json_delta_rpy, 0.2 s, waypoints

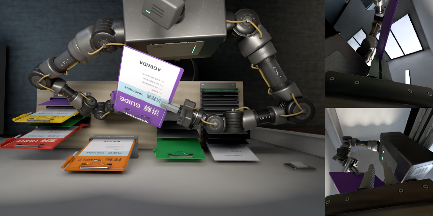R 279 -202 1076, -33 89 32, -93 -25 -27, 22. L 344 -55 1278, -43 -90 -2, 61 -30 74, 3. Base. Camera 390 -56 2106, -4 -1 -100, 6 100 -1

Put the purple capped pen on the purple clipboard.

{"right": {"position": {"x": -11.7, "y": 30.2, "z": -21.6}, "rotation": {"roll": -17.2, "pitch": -3.2, "yaw": 12.1}}, "left": {"position": {"x": 32.6, "y": -5.0, "z": -12.3}, "rotation": {"roll": -7.1, "pitch": -13.5, "yaw": 2.4}, "grip": 0.00}}
